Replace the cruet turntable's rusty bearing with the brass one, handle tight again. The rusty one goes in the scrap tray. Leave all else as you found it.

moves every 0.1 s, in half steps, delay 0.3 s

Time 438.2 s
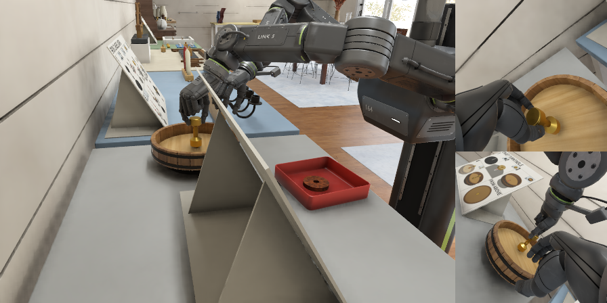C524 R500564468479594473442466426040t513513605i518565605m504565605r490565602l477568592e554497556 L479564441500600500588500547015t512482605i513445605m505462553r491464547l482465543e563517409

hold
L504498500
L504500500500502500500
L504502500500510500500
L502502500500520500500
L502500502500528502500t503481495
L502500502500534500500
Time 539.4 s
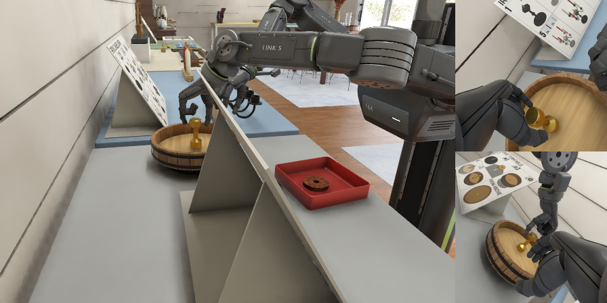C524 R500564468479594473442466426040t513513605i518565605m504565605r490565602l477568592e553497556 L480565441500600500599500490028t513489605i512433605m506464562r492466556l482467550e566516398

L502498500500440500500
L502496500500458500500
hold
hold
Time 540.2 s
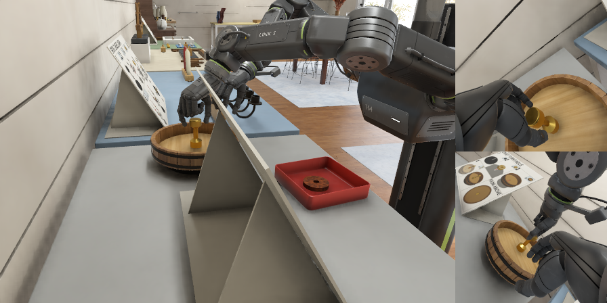C524 R500564468479594473442466426040t513513605i518565605m504565605r490565602l477568592e554497556 L479565441499600500588501547028t513489605i512433605m506464562r492466556l482467550e564513410

Li500505500
Lt500495500i500505500
Lt500496500i500504500
Lt500496500i500504500
Lt500496500i500504500
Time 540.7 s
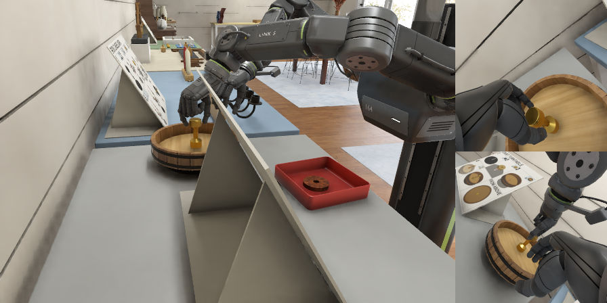C524 R500564468479594473442466426040t513513605i518565605m504565605r490565602l477568592e554497556 L479565441499600500588501547021t513485605i513438605m506464562r492466556l482467550e564513410

Lt500495500i500504500
Lt500495500i500499500
Lt500495499i501505499r500500499
Lt500489497i501512497m500500498r500500498l500500498
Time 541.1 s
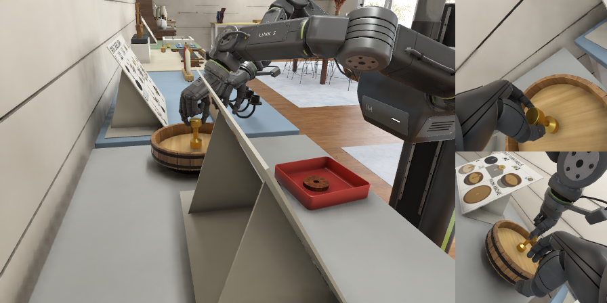C524 R500564468479594473442466426040t513513605i518565605m504565605r490565602l477568592e554497556 L480565441499600500588501547015t513480605i513440605m506464562r492466556l482467550e564513410

Lt501483495i502519495m500500497r500500497l501500498
hold
L504498498500510500500t501482495i503518495m500500497r500500498l501500498
L504498498500524500500r500500498
L504500498500542500500i503518494m500500497r500500498l500500498
L504500498500558500500e510508454
L504500498500572500500m500500497r499500498l500500498
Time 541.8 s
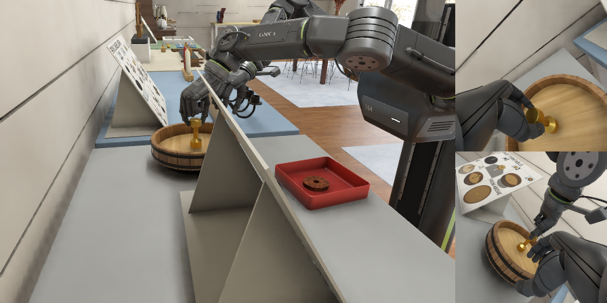C524 R500564468479594473442466426040t513513605i518565605m504565605r490565602l477568592e554497556 L479565441499600500591501543013t513479605i513442605m506464558r492466552l483467547e565513408

L504500498500582500500
L504500498500588500500r500500498l500500498
L504498498502590502500m500499499r500499498l500499498
L502498498502588502500
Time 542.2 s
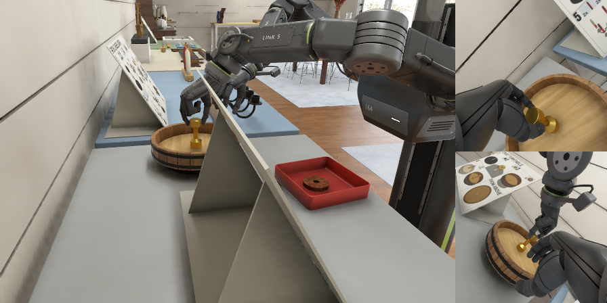C524 R500564468479594473442466426040t513513605i518565605m504565605r490565602l477568592e554497556 L480565441500600500600500501013t513479605i514443605m506464554r491466550l482467545e566515400

L502498498502584502500
L502498498502574502500e488544502
L502500498502560502500m500499499r500499499l500499500
L502500498502542500500
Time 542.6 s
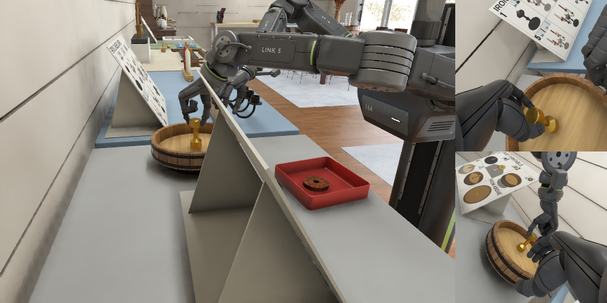C524 R500564468479594473442466426040t513513605i518565605m504565605r490565602l477568592e554497556 L480565441500600500591500459014t514479605i514443605m506463553r492465548l482466543e566523394

hold
L502500498500510500500
hold
hold
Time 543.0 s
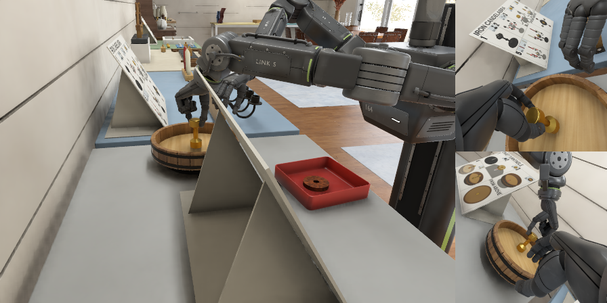C524 R500564468479594473442466426040t513513605i518565605m504565605r490565602l477568592e554497556 L480565441500600501576501435014t514479605i514443605m506462552r492464547l482465543e565527396

hold
Lt500488497i501512497
Lt500497499i500503499
Lt500501500i500499500
Lt500501500i500499500
Lt500502500i500498500
L504498500t500502500i500498500
Lt499507500i500493500m500501502r500500501l500500501
Lt499507500i500493500m500501506r500501504l500502504
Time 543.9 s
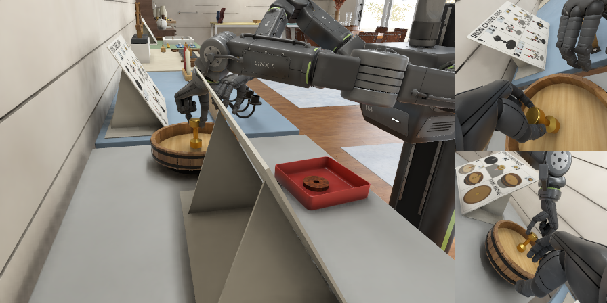C524 R500565468479594473442466426040t513513605i518565605m504565605r490565602l477568592e554497556 L480565441500600501576501434019t514482605i514440605m506462552r492464547l482465543e564528396

Li499495500m500502506r500501503l500501503
Lt499503500m500501506r500501505l501502504
Lt499501500m500500504r500501504l501501503
Lr500501504
Lm500500502r500500502
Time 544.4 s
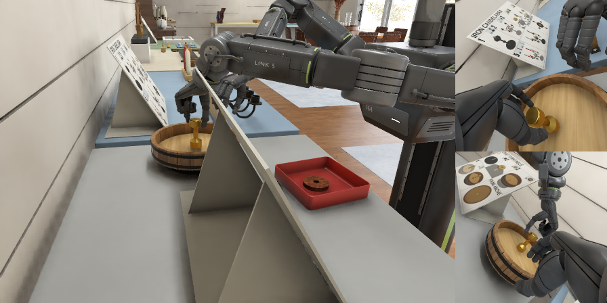C524 R500564468479594473442466426040t513513605i518565605m504565605r490565602l477568592e554497556 L480565441499600501576501434027t514488605i513433605m506464558r492465551l482466546e565528396

Ll500500501
L502500500500496500500l500500501
L502500500500482500500
L502498498500466500500
L502498498500448500500
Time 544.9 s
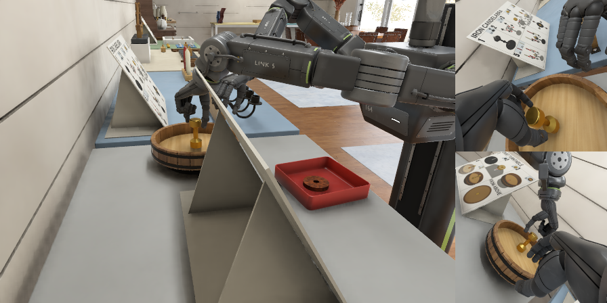C524 R500564468479594473442466426040t513513605i518565605m504565605r490565602l477568592e554497556 L480565441500600501576501435028t513489605i513433605m506464562r492466555l482467549e565528396

L504498500500434500500
L502498500500424500500e508450512
L502498502500416502500
L502498502500412502500
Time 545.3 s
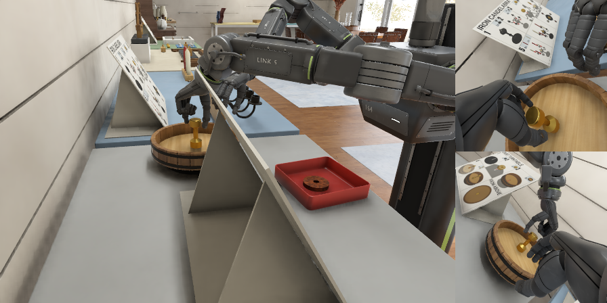C524 R500564467479594473442466426040t513513605i518565605m504565605r490565602l477568592e554497556 L480565441500600500590500456028t513489605i513433605m506464562r492466555l482467550e566524394

L504498502500410502500
L504498500500414502500e490470560
L502496500500420502500
L502496498500432500500
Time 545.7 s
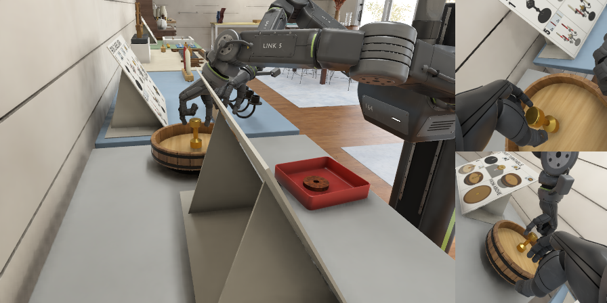C524 R500565468479594473442466426040t513513605i518565605m504565605r490565602l477568592e553497556 L480565441500600500600500496028t513489605i513433605m506464562r492466555l482467550e566515399

L502496498500448500500
L502498498500468500500
hold
hold
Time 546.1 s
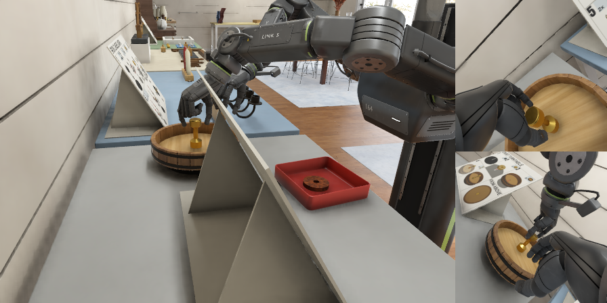C524 R500564468479594473442466426040t513513605i518565605m504565605r490565602l477568592e554497556 L480565441499600501591501541028t513489605i513433605m506464562r492466555l482467550e565513408

hold
hold
Lt500496500i500504500
Lt500495500i500505500
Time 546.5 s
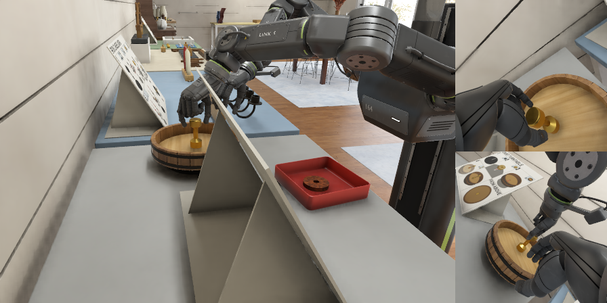C524 R500564468479594473442466426040t513513605i518565605m504565605r490565602l477568592e554497556 L479565441499600500588501547028t513489605i513433605m506464562r492466555l482467550e564513410

L504498500t500495500i500505500
Lt500495500i500505500
Lt500496500i500505500
Lt500495500i500505500
Lt500495500i500501500
